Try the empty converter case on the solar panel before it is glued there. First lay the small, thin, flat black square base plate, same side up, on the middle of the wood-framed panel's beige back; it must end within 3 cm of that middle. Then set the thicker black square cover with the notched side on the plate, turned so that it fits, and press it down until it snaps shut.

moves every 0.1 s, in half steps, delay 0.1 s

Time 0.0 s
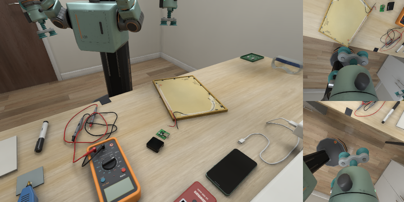C536 R397541417525596487464497407040e339472485 L517534422496599483417488445040e457467465

hold
Le504492513
Le511480529
Le515474541
Le519474546
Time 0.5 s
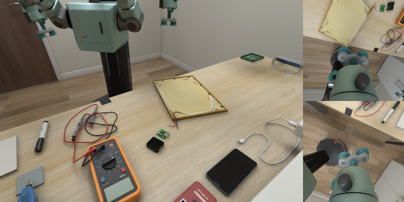C536 R397541417525596487464497407040e339472485 L517534422496599483417488445040e458465468

L489508497497500500500e509484533
L475520491496500501500
L457538481491502503500
L437556474487504504500
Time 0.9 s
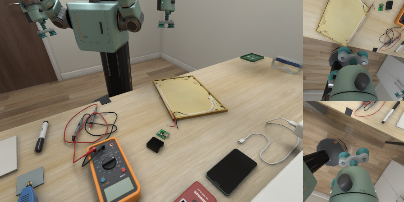C536 R397541417525596487464497407040e339472485 L513537421495598481417486446040e460462474

L426564471486504502500
L421566473486502502500
L420568474486502502500e455520490
L419568475484502501500e459518495
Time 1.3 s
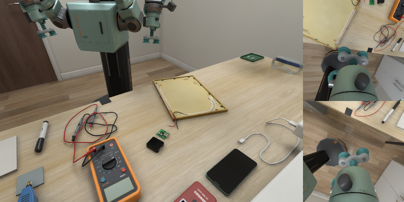C536 R397541417525596487464497407040e339472485 L498551415493596472416479450040e450466471

L417566477484504501500e470510504
L414564479486504500500e484500510
L416562484487504501500e496496510
L414564485489504500500e500498503
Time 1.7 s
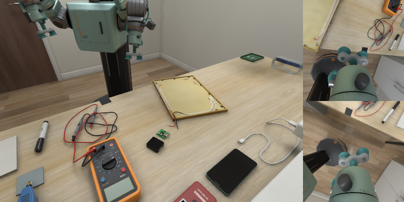C536 R397541417525596487464497407040e339472485 L480565409492592462415474454040e444468471

L413564487490504501500e504502496
L411562488492504500500e506504486
L412562492493504501500e506510478
L411562494494504503500e508514470
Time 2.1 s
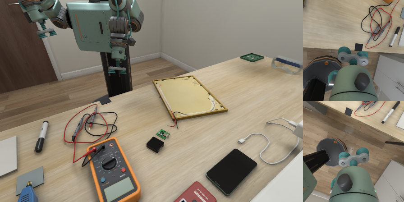C536 R397541417525596487464497407040e339472485 L462578406492590457413472459040e444468470

L412562495496506501500e508520462
L417558494496506501500e510524458
L429550495496504501500e510526458
L449536499e499522470
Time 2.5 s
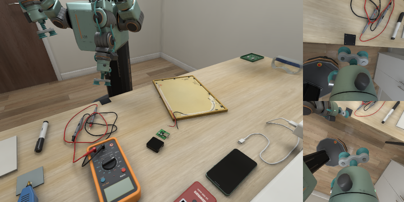C536 R397541417525596487464497407040e339472485 L444591405489588454412470463040e446473462

L470520501
L489508500
L497502500500502500500
hold
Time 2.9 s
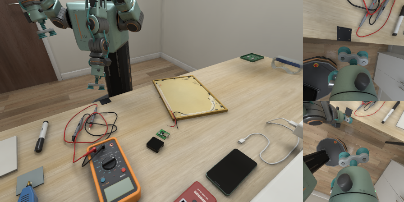C536 R397541417525596487464497407040e339472485 L438595405489588454412470464040e445476458

hold
hold
L503500494506504497500
L506504486513510493500
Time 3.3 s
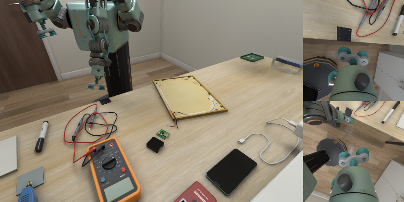C536 R397541417525596487464497407040e339472485 L439595404489588454412470464040e445476458

L508508479521516491500
R500500500 L510510476526518489500
L510512479527520491500
L509510480528522492460
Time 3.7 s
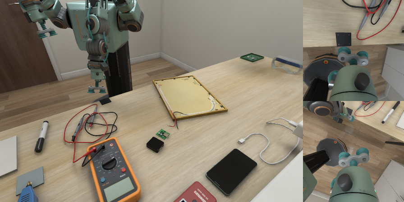C536 R397541417525596487464497407040e339472485 L440597400490595470406481471040e448478454

L508512482530522494500
L509512483527522494500
L509516486523518495500
L506516489518514496500
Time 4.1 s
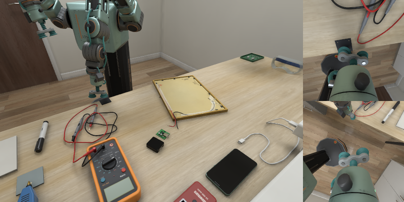C536 R397541417525596487464497407040e339472485 L442600396492599492402490484000e452483447

L503518494511508500500
L501516499
L500514500500500500500
L500510500
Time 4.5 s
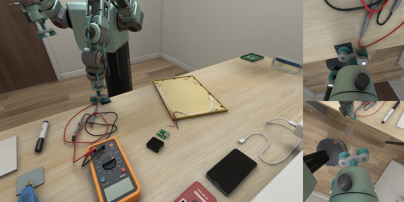C536 R397541417525596487464497407040e339472485 L443603395492600499401492488000e453487443

L500508500
L500506500
hold
hold
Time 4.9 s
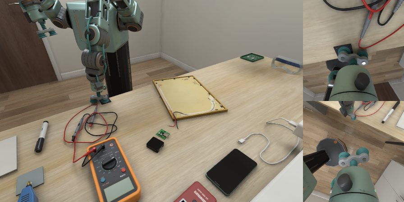C536 R397541417525596487464497407040e339472485 L443604395493600499401493488000e452489442

hold
L501490501499500501500
L503478500496500501500
L506464500486500500500
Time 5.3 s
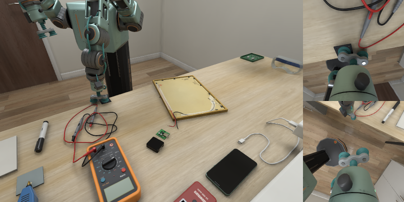C536 R397541417525596487464497407040e339472485 L443603395493600498401493488000e452488443

L510454502477500499500
L517452503472498499500
L523456503470498498500
L523466503476500498500
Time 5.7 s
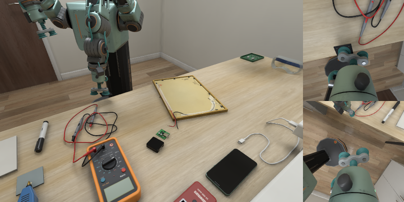C536 R397541417525596487464497407040e339472485 L446593396494598479401492489000e450478453

L520476503483500500500
L513488502492500500500
L506496500497500500500
hold
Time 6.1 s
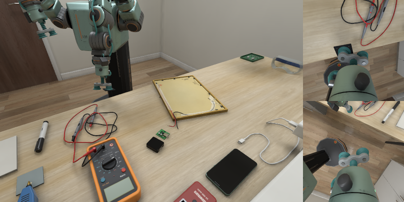C536 R397541417525596487464497407040e339472485 L449590396495596471401492489000e450475456

hold
L511492500494494503500
L527482502491486505500
L542476504487478507500
L552476503483472508500e532478516
